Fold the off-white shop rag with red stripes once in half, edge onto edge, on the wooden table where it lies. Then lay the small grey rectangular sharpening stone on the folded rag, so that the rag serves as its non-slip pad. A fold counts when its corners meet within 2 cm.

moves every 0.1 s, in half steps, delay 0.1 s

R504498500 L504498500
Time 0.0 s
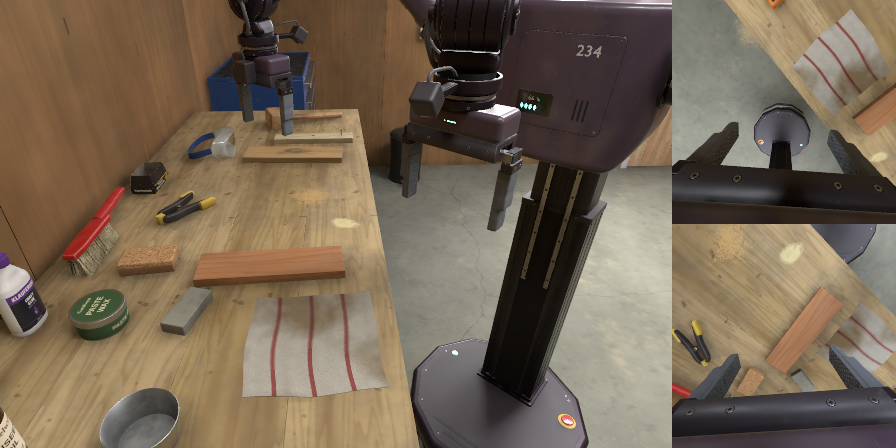C531 R466566445500600500572500431110e513485504 L535566364500600500428500569110e611487364

R502498502
R500498506
R494496512498500502500
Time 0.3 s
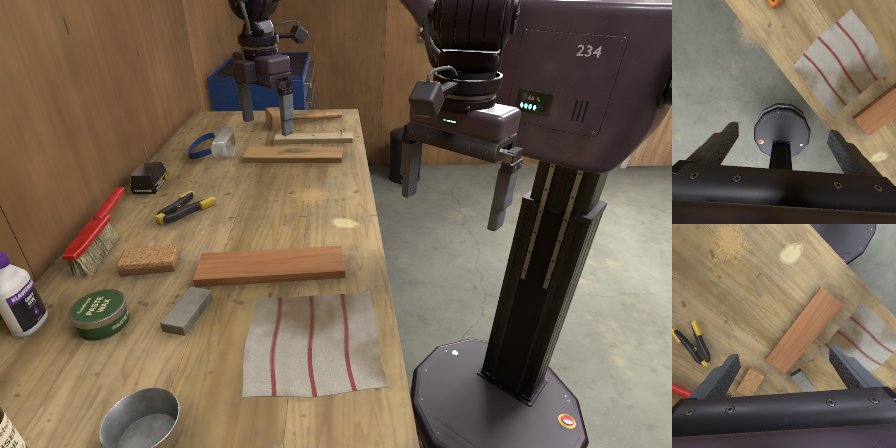C531 R466566445500600500572500431110e513485504 L535565364500600500428500569110e611487364

R488496520494500502500
R485496530492500502500 L504500502
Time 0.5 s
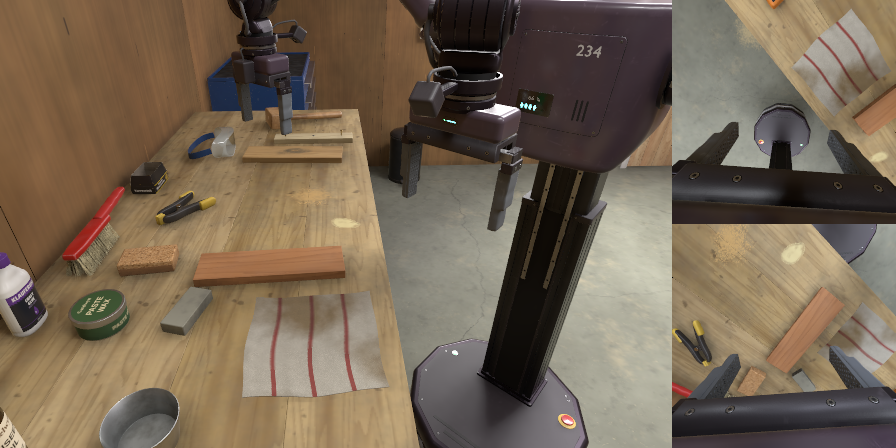C531 R465565447500600499572500431110e514485505 L535565363500600500428500569110e611487364

R479498538492502502500
R477500542490500502500
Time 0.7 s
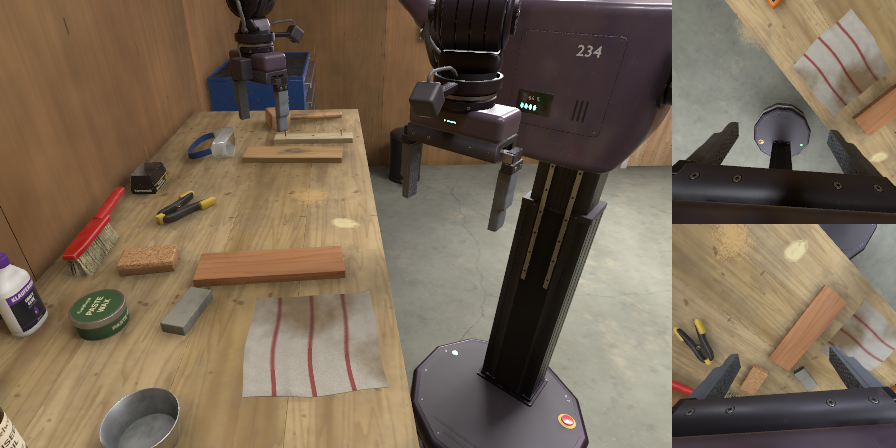C531 R463565450499600496572498431110e514487509 L535566363500600500428500569110e611487364

R475504548490500502500
R475510554488500500500
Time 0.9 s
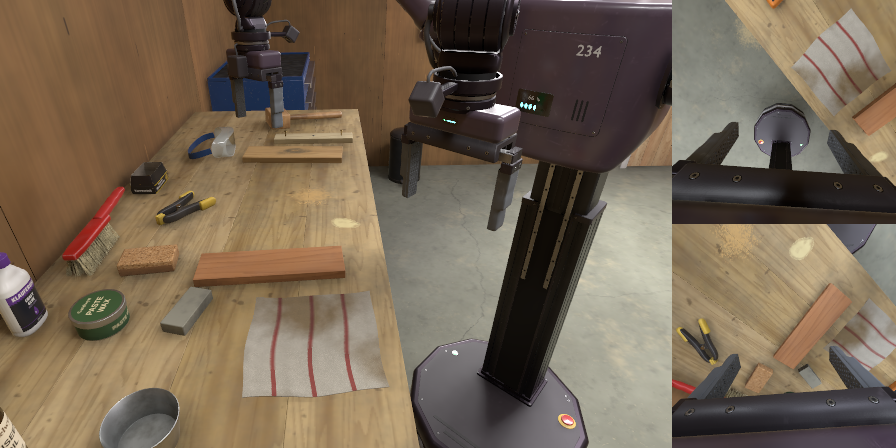C531 R459566454499600492572496431110e514489514 L535566364500600500428500569110e611487364

R475518556486498500500
R477526556484496502500
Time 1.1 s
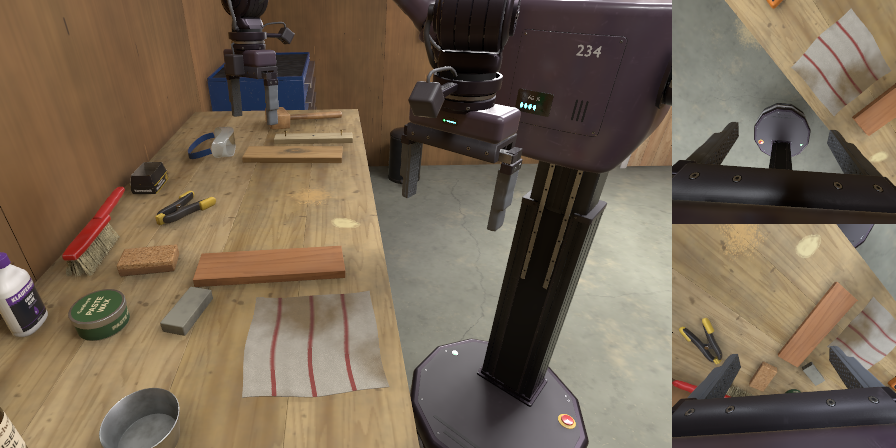C531 R456567460499599488572492431110e514492519 L535566364500600500428500569110e611487364

R481536554484494500500
R487548548484492500500
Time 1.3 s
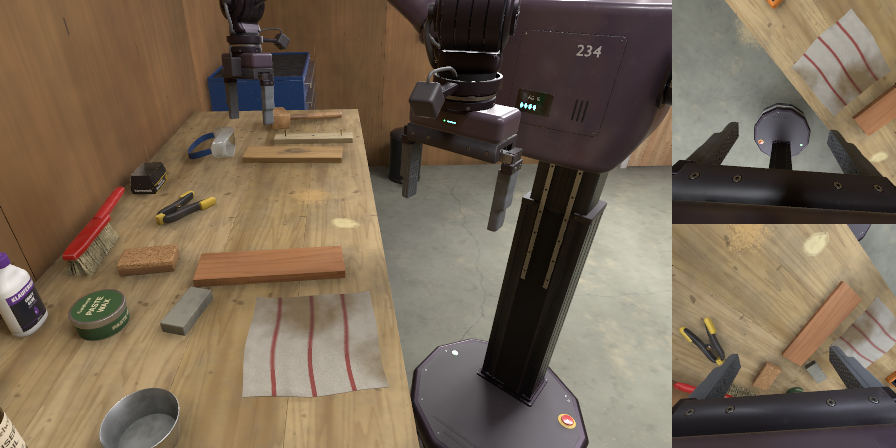C531 R453570467499598481573488433110e515497526 L535566364500600500428500569110e611487364

R493560538482488500500
R500570524482486500500
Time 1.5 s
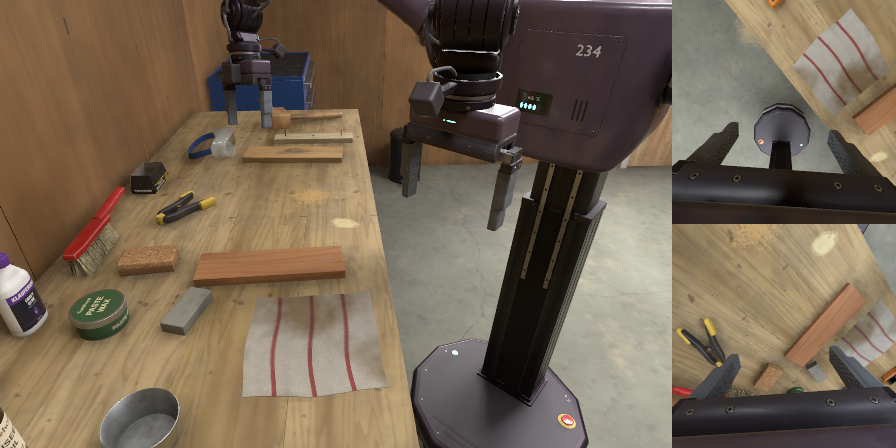C531 R451575472500597475575484436110e515503531 L535566364500600500428500569110e611487364

R506580510482482500500e488576526
R514586490480476498500e482590518
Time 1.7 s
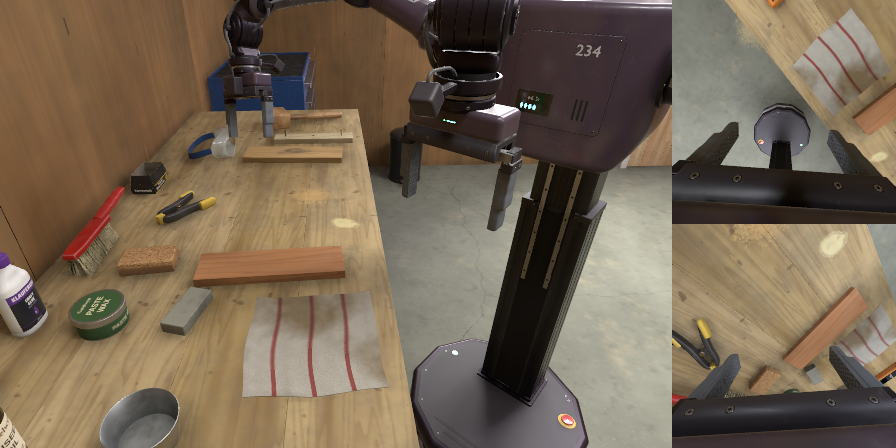C531 R450585475502594466580478444110e514515537 L535566364500600500428500569110e611487364

R519590468480472500500e478592504
R527592447482468502500e476590494
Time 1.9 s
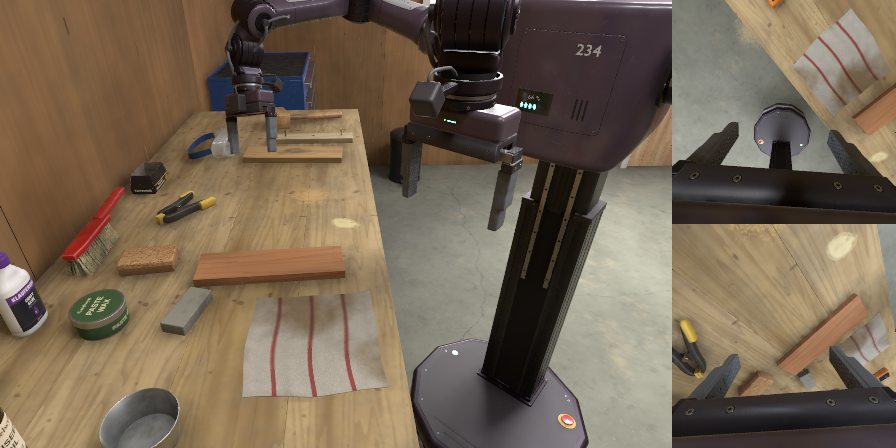C531 R451593474505592461583474451110e513519538 L535566364500600500428500569110e611487364

R535588425482462504500
R542582405482458506500e465592465
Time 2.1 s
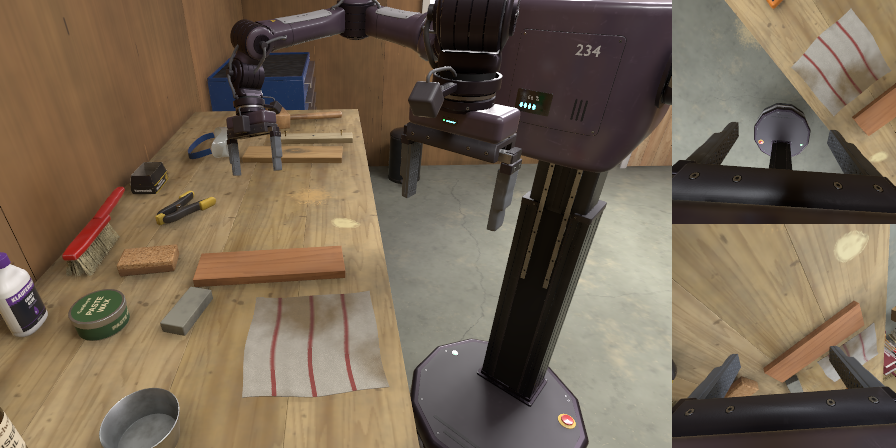C531 R453603469510589455589472464110e511529537 L534566364500600500428500569110e611487364

R546574391482454508500e461582449
R552562377482448512500e461572435
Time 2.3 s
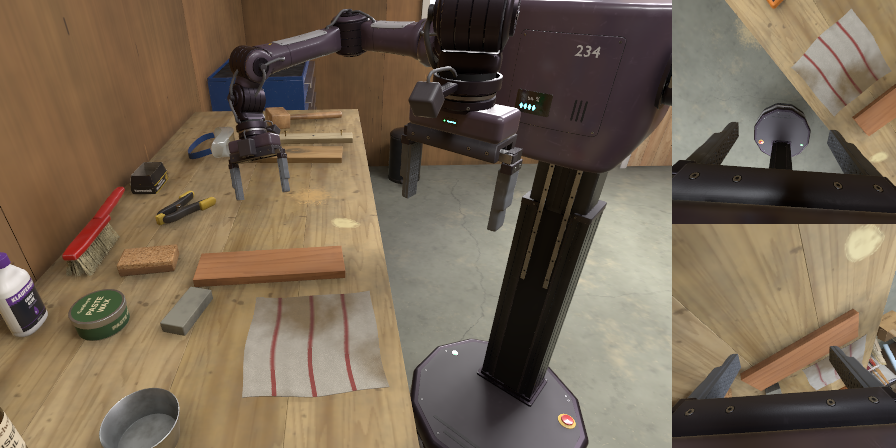C531 R458613458516586451594471481110e508538534 L535566364500600500428500569110e611487364

R556548367484444516500e461558423
R560538367486442520500e460546413
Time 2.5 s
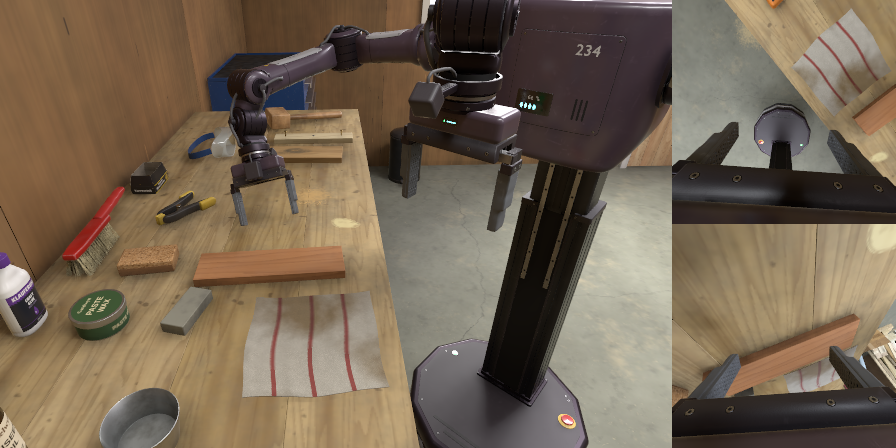C531 R463620445523583449597475502110e504546527 L535566364500600500428500569110e611487364

R558524371486440524500e462528407
R560516377490438526500e466512401
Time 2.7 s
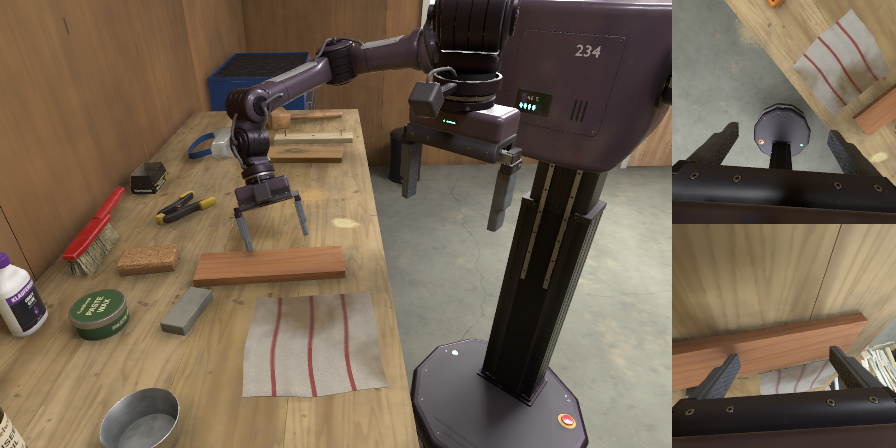C531 R469625430528582450595483525110e499551518 L534566364500600500428500569110e611487364

R554506387493440528500e470498399
R548500401495440532500e474488398
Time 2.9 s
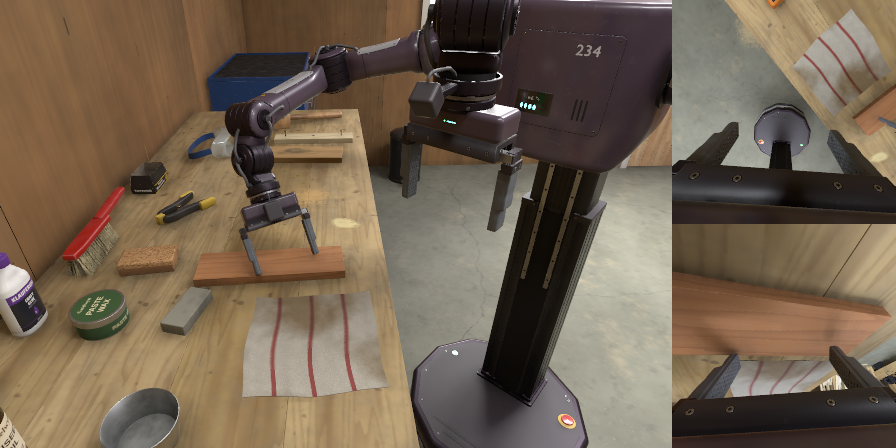C531 R475627416532583454588493548110e496552507 L535566363500600500428500569110e611487364

R538496415499440534500e482474400
R531492427501442534500e486462400
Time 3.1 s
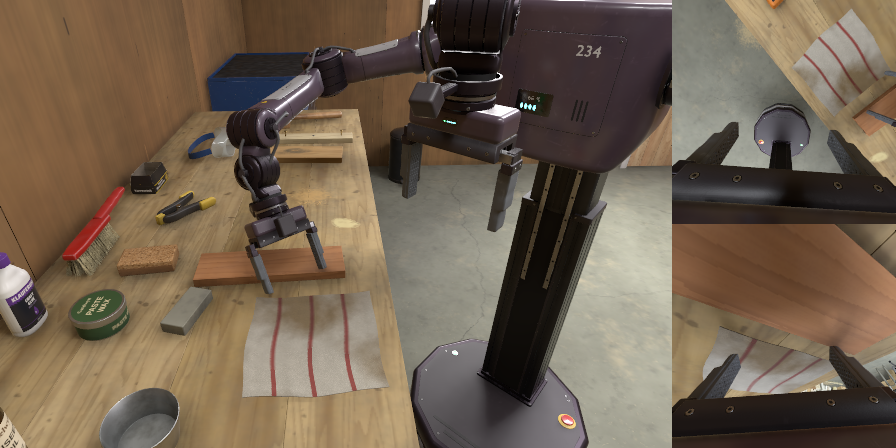C531 R481628404532586460574504567110e493551497 L535566363500600500428500569110e611487364

R517488442503446536500e494456412
R501488460505450536500e498454420
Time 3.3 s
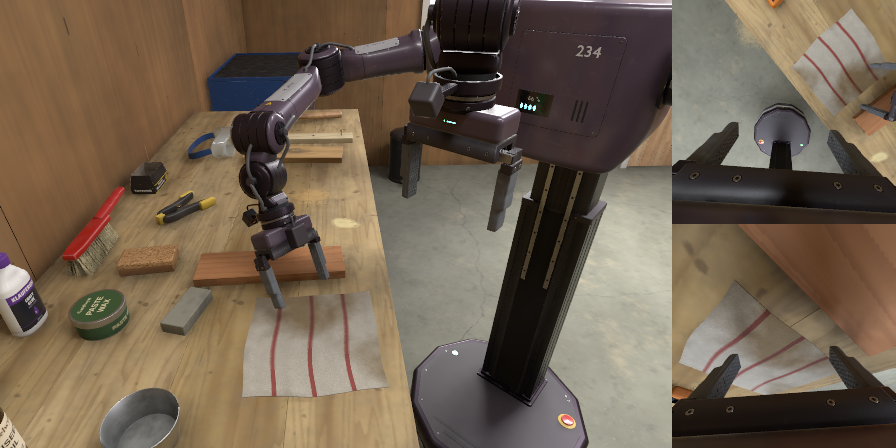C531 R484627396529590467556512582110e492547486 L535566364500600500428500569110e611487364

R490486478509454532500e505454430
R478484492511460528500e505450438
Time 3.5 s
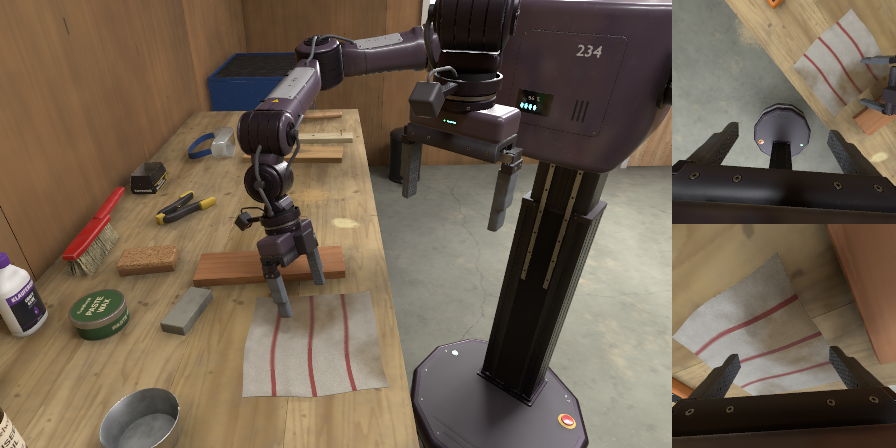C531 R484626391522594473536517592110e491542478 L535566363500600500428500569110e611487364

R468482505512466524500e509454448
R462480515512472520500e509458460
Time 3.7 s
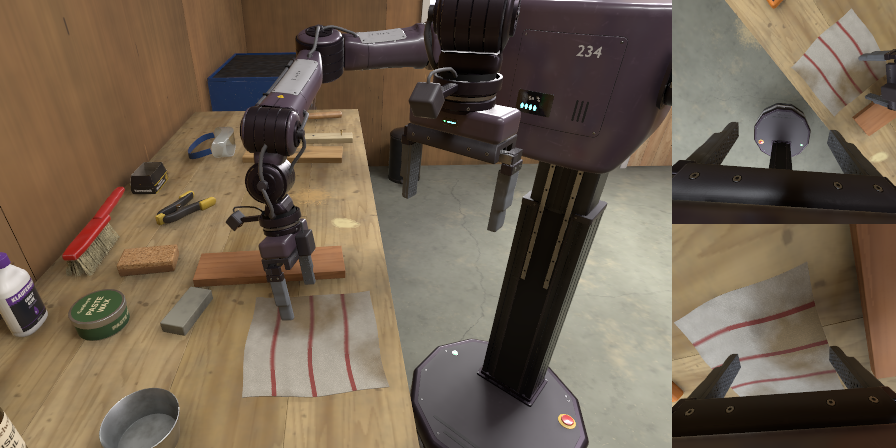C531 R482625390516597480519517597110e492536472 L535566364500600500428500569110e611487364

R460482525514478516500e511464464
R460480527512482514500e511468468
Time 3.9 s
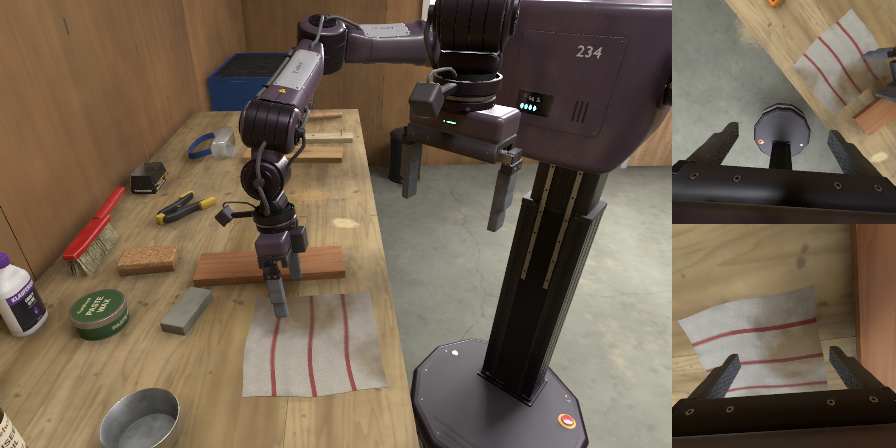C531 R477623391510599486507513599110e493531469 L535566364500600500428500569110e611487364

R463482529512488512500e510474478
R468482527510490508500e510478478
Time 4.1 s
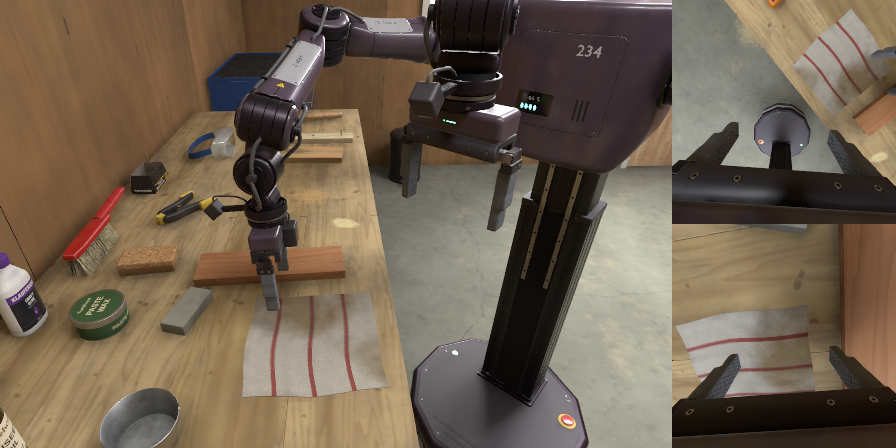C531 R472621394506600492499508600110e494527466 L535566364500600500428500569110e611487364

R472482525508492506500
R478484520506494504500
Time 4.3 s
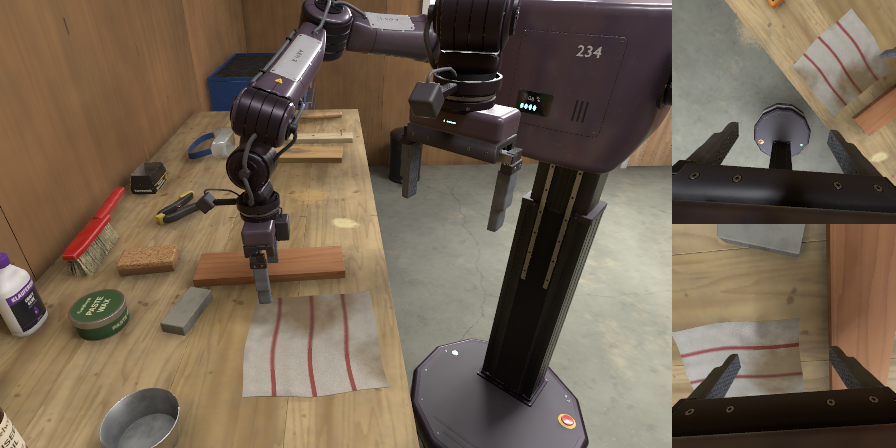C531 R468619397503600496495504600110e495524465 L535566364500600500428500569110e611487364

R484488516506496504500
R492490510
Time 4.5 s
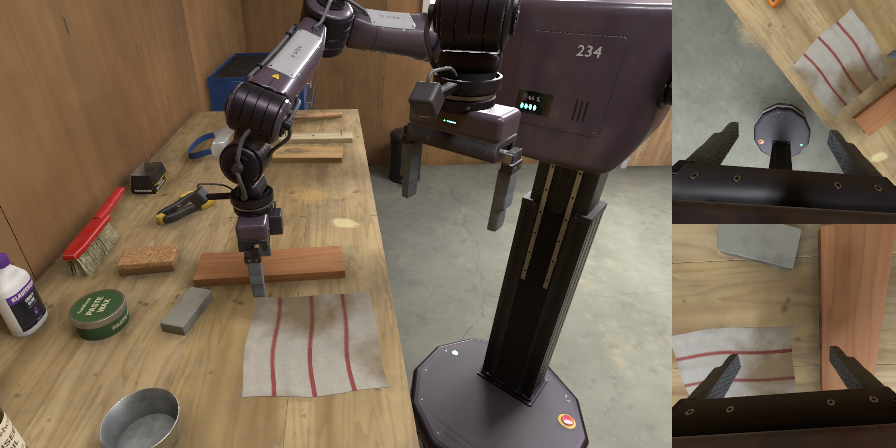C531 R465618400501600498492502600110e495523465 L535566364500600500428500569110e611487364

hold
R502498504
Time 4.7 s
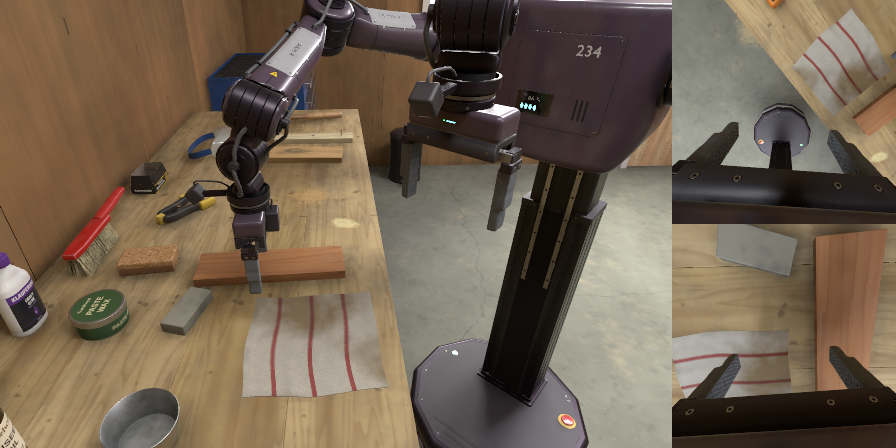C531 R464617400500600500491500600110e495522464 L535566364500600500428500569110e611487364

hold
hold
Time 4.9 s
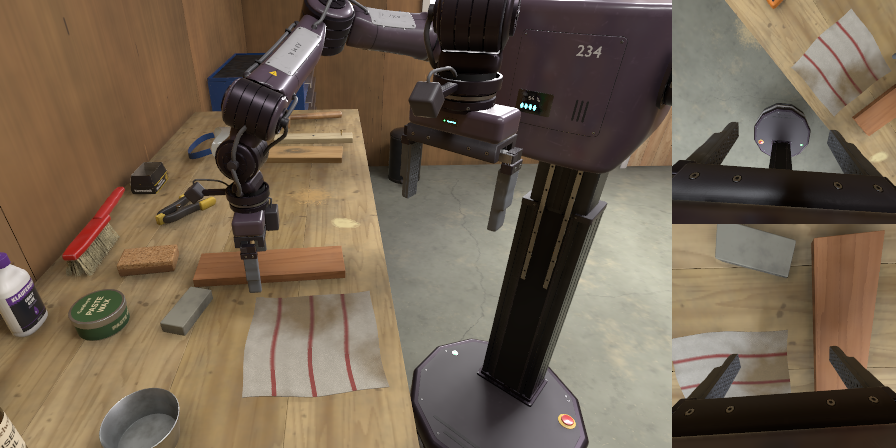C531 R463617401500600500492500600110e495522465 L535566364500600500428500569110e611487364

R504498500
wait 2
R506496502
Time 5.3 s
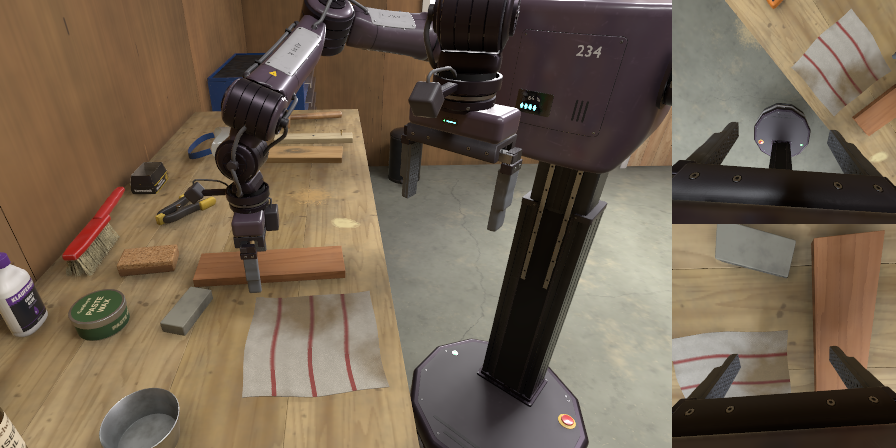C531 R463617401500600500492500600110e495522464 L535566364500600500428500569110e611487364

R508496502
R506496500
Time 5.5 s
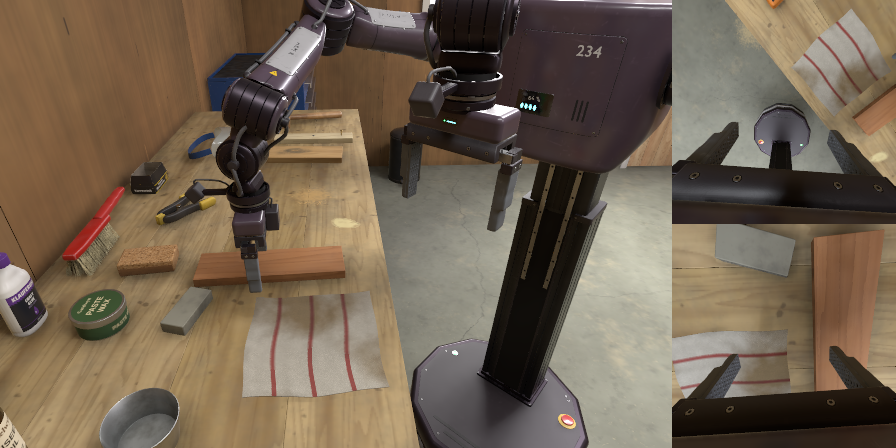C531 R464616401500600500492500600110e495522465 L535566364500600500428500569110e611487364

hold
hold
R504498502500500500460 L492514520498508502460
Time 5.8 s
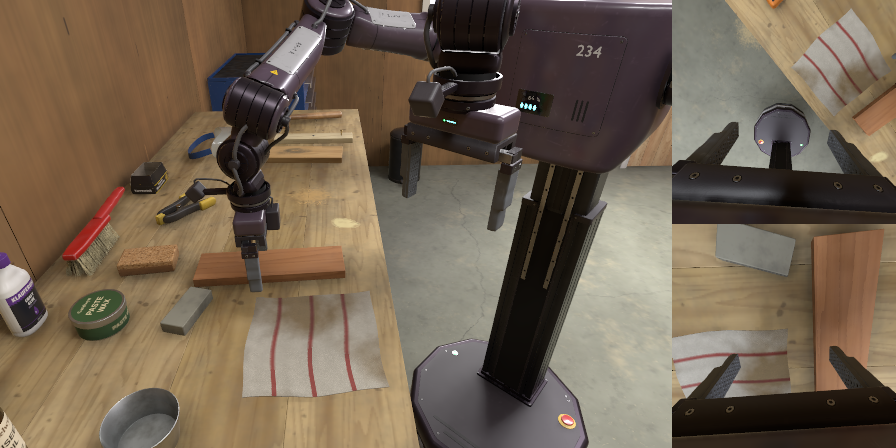C531 R464616401500600500492500600110e495522465 L535566364500600500428500569110e611487364

R504498502500500500460 L481532542498518504460
R502498502500500500460 L471544559496524506460
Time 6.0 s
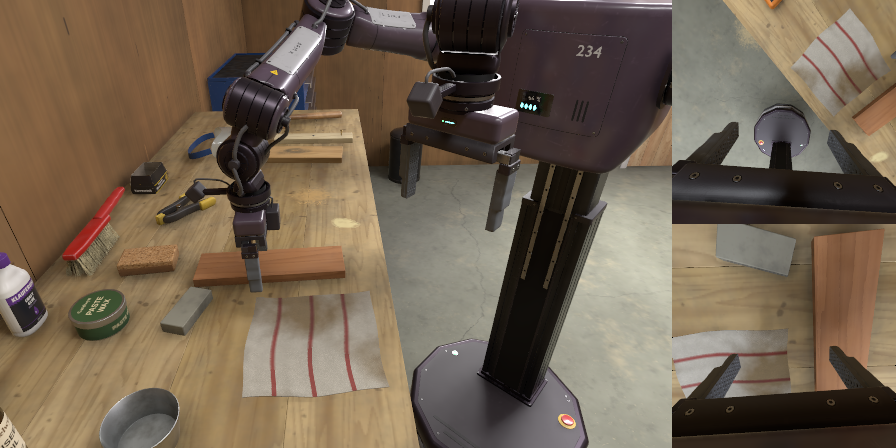C531 R464616401500600500492500600110e495522465 L534567365500600499430500571110e610487364

L465550567494528508500
R504498500500500500460 L463554571496530508500e460522519
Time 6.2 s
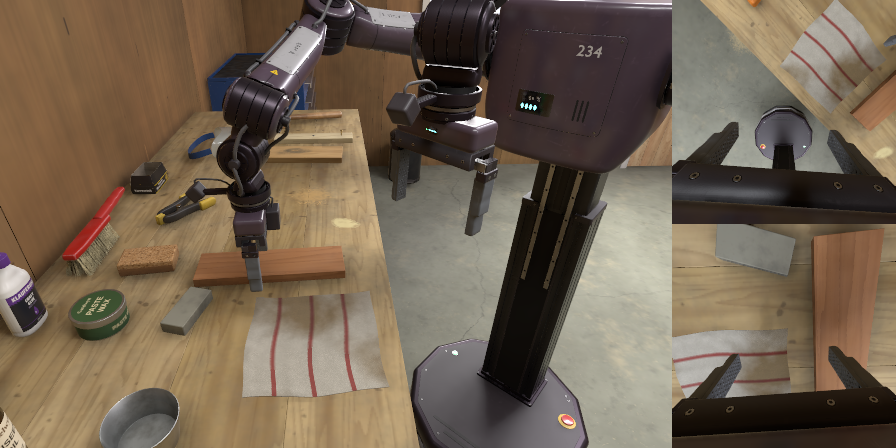C531 R464616401500600500492500600093e495522465 L529573373497600498439500579108e605491366

R504498500500500500460 L463556573496532510460e458522523
R504498500500500502460 L465558571496532510460e456526523
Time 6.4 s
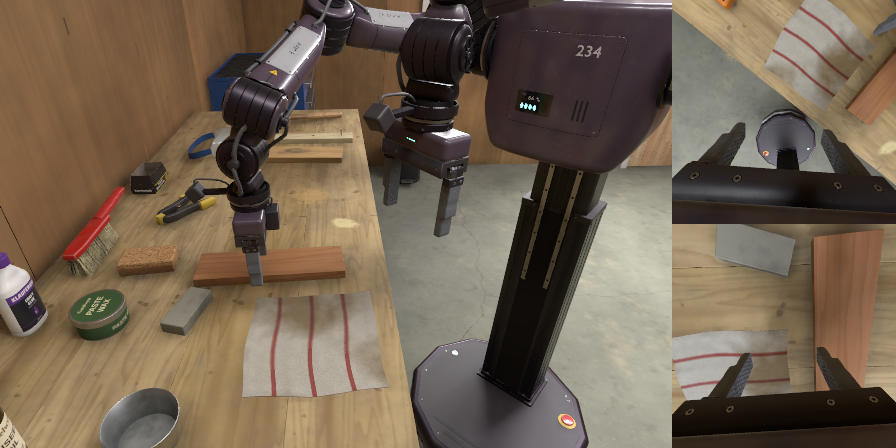C531 R464616401500600500492500600072e495522465 L525578379495600497446500584086e603492367

R504498502500500502460 L467562567496532510460
R504498502500500500500 L471570557496530508460
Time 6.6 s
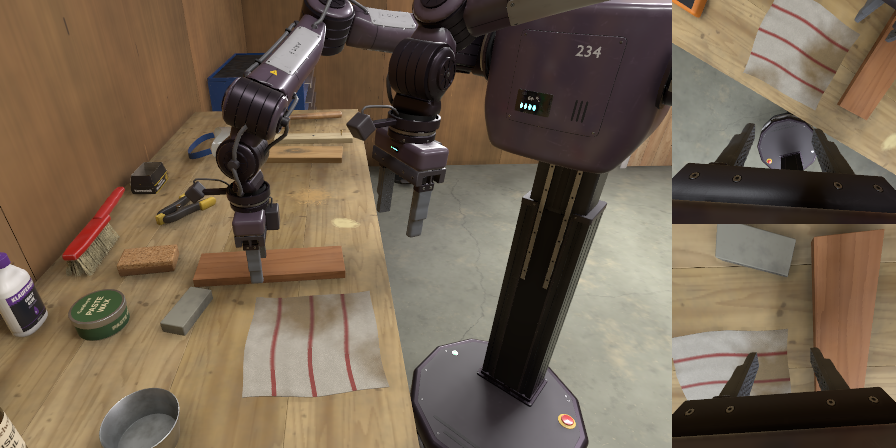C531 R464616401500600500492500600056e495522465 L521585387491600496457500590070e598494370

L475574546498526508500e458556507
L481572538498522508500e466556501
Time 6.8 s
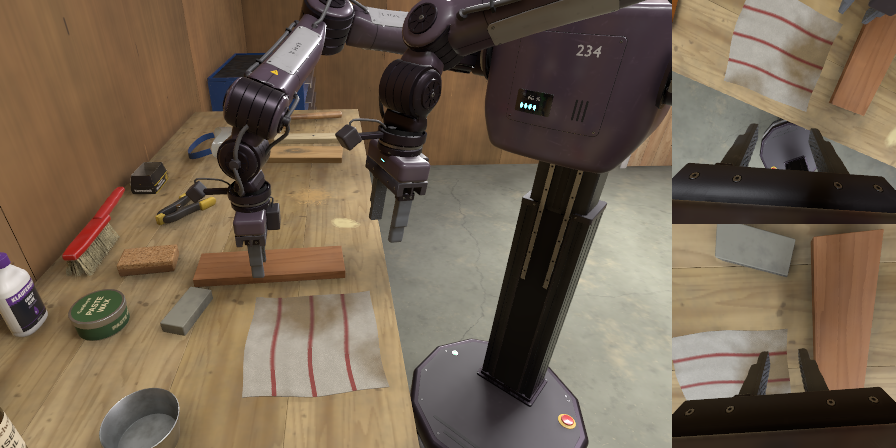C531 R464616401500600500492500600030e495522465 L517595395487599496470500595048e591501372

L485566532498520508500e470556501
L489558528500518506500e474554500
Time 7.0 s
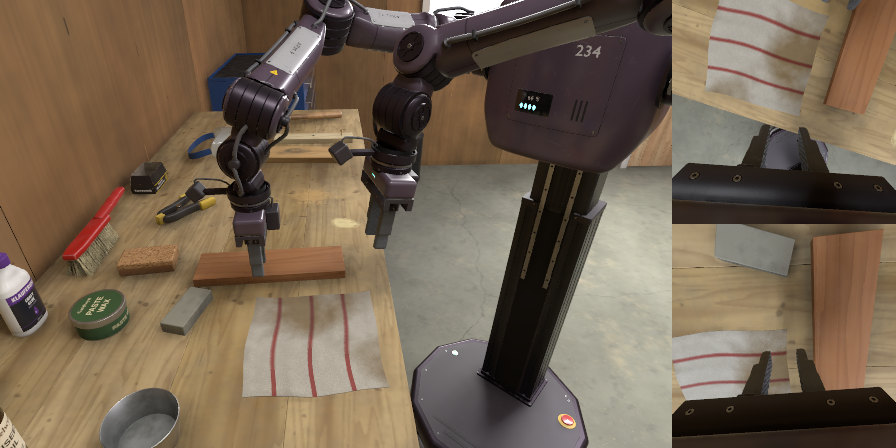C531 R464616401500600500492500600030e495522465 L514601398485599496476500597030e590504372

L490552524500516506500e478544504
L492544520498514506500e482534508
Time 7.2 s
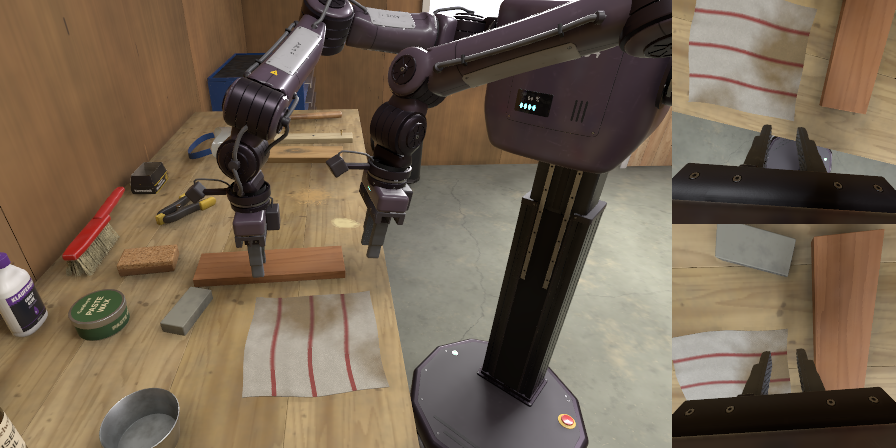C531 R464616401500600500492500600030e495522465 L513608401482598497483500599030e587510372

L494536518500512504500e486534504
L498520510500506502500e492526500
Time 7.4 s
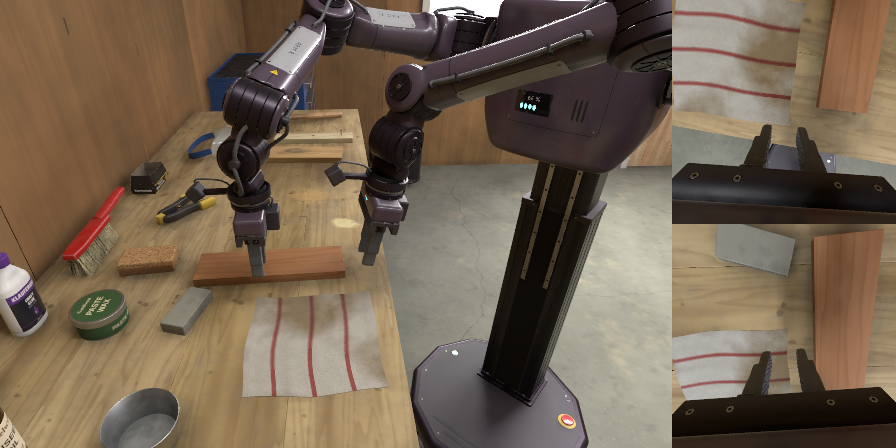C531 R464616401500600500492500600030e495522465 L511613404480598498489500599030e585513372

hold
hold
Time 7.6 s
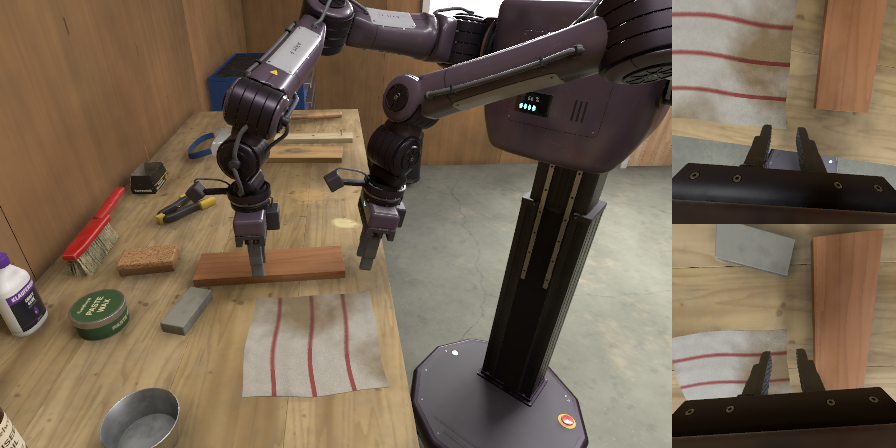C531 R464616401500600500492500600030e495522465 L511616405480598498491500600030e584516372

hold
R504498500
hold
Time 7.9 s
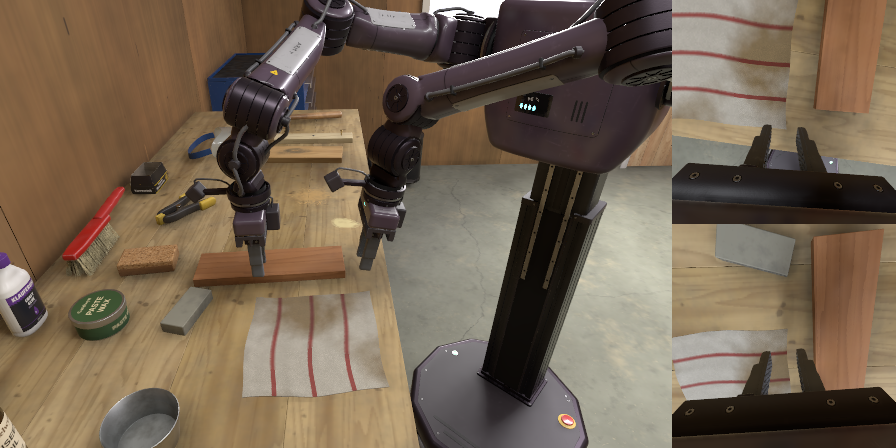C531 R464616401500600500492500600030e495522465 L511616405479598498491500600030e584516372

L504498500
L506496500
hold
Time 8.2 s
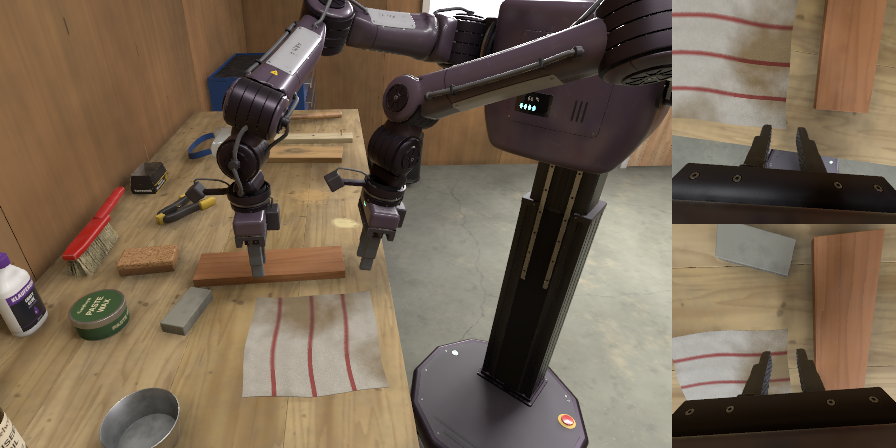C531 R464616401500600500492500600030e495522465 L511616405480598498491500600030e584516372

L504498500
hold
hold
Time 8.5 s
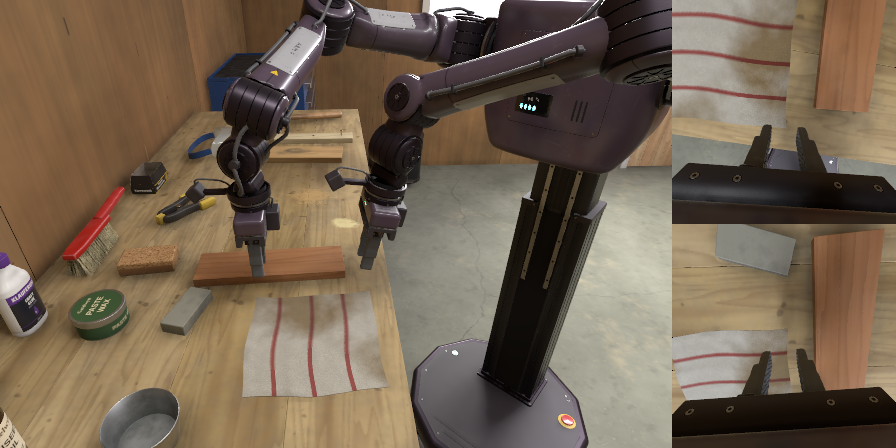C531 R464616401500600500492500600030e495522465 L511616405479598498491500600030e584516372

R504524502e502512486 L502524500
R506548500e502522482 L502550498
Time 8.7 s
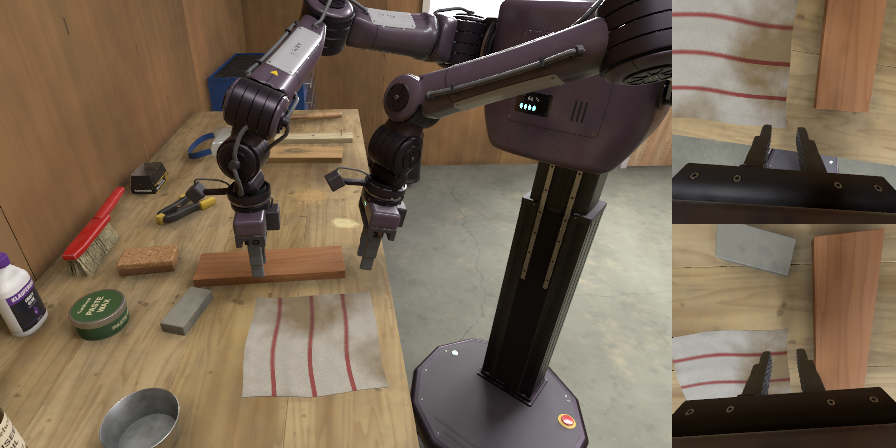C531 R464617401500600500492500600030e495522465 L511616405479598498491500600030e584516372

R504556500 L500558498e488548500
R504552500 L500552498e492552496
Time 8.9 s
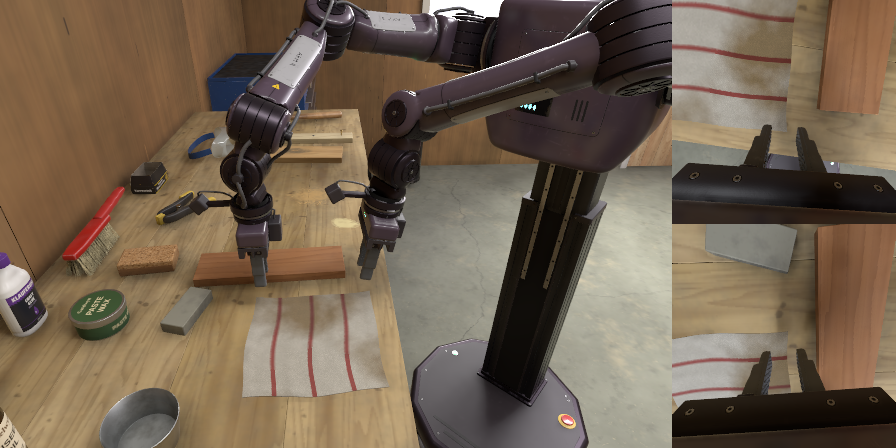C531 R464623401500600500492500600030e495524463 L511623405480598498491500600030e583519373

R504544500 L504544500e494544498
R504534500 L504536500
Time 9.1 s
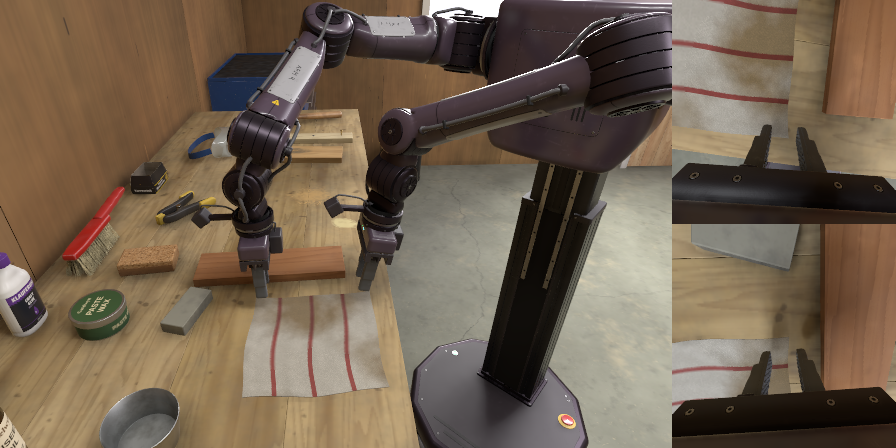C531 R464629401500600500492500600030e495527462 L511629405480598498491500600030e582525372

R504524502 L504526500
R504518502 L504518500
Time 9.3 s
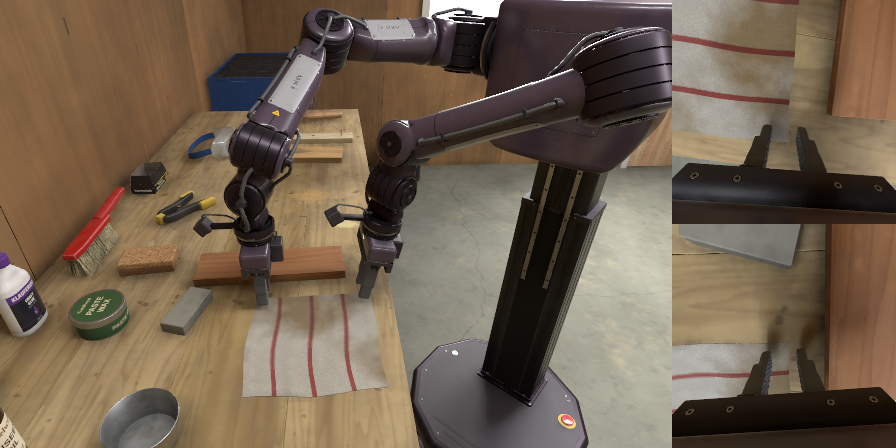C531 R464633400500600500492500600030e495530461 L511633404480598498491500600030e582528372

R504510502 L502510500e500516498
L502502500e500516498
